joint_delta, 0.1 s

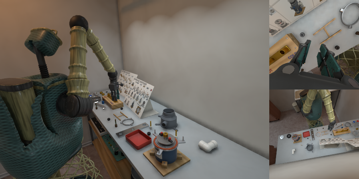R joints 158 -14 8 124 17 -32 82, 581 -92 150, 0 -1 -100, -99 -12 0, 32. Torso joints 530. Base. Camera -473 -921 667, 82 48 -32, 49 -87 -7

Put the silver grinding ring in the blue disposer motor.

R482506559464441497610500 B500500500
